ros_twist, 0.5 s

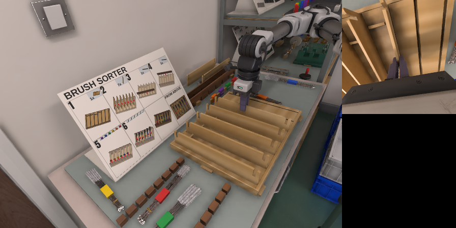R 542 63 879, 0 0 -100, 0 -100 0, 5. Base. Camera 312 673 1308, 58 -57 -58, -75 -65 -10

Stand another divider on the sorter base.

twist: {linear: {x: 0.000, y: 0.000, z: -0.006}, angular: {x: 0.00, y: 0.00, z: 0.00}}
gripper: {position: 0.018}
cmd_vel: {linear: {x: 0.000, y: 0.000}, angular: {z: 0.000}}
